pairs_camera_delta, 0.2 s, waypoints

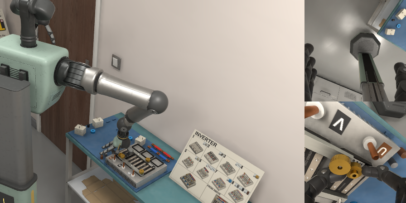R -176 294 1841, -15 76 63, -98 -20 1, 21, tips 0 -22 128, 23 100 131, 0 17 131, -23 100 132. L -614 -350 1864, -14 86 49, 94 28 -22, 126, tips 0 76 145, 23 -74 147, 0 -74 147, -23 -74 147. Base. Camera 1239, 14 -86 -49

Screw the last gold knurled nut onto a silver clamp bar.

R: position x=+0 y=-2 z=+0 rotation rx=+0.0 ry=-0.1 rz=+0.2 grip=-15 thumb thumb_x=+0 thumb_y=+1 thumb_z=+0 index index_x=+0 index_y=+1 index_z=-2 middle middle_x=+0 middle_y=-3 middle_z=-2 ring ring_x=+0 ring_y=+1 ring_z=-2 | L: position x=+0 y=+0 z=+0 | base forward=+0 left=+0 turn_left=+0.0
